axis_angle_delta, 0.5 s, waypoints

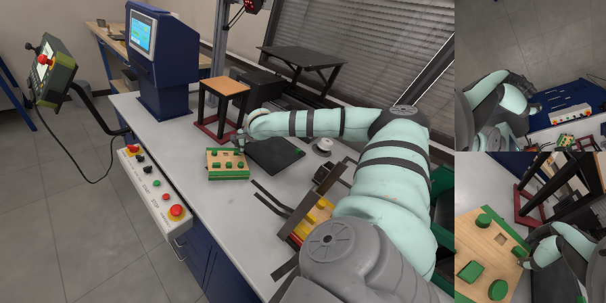R 485 -502 62, 0 0 -100, 83 -56 0, 32, tips 12 17 104, 20 62 105, 5 61 105. L 400 480 420, 43 -81 -41, 20 -36 91, 21, tips 13 -23 104, 21 -56 105, 6 -56 105. Base. Head -43 32. Camera 171 -62 498, 49 -58 -65, -67 -73 15

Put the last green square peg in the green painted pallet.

right position: -4.0 -7.8 2.9; rotation: 0.00 0.00 -1.00 21.9; gripper: 3.1; thumb: 0.0 0.0 0.0; index: 0.0 0.0 0.0; middle: 0.0 0.0 0.0
left position: 0.0 0.0 0.0; rotation: -0.96 -0.28 0.04 0.1; gripper: 2.0; thumb: 0.0 0.0 0.0; middle: 0.0 0.0 0.0
base: 0.0 0.0 0.1
head: 0.1 0.0
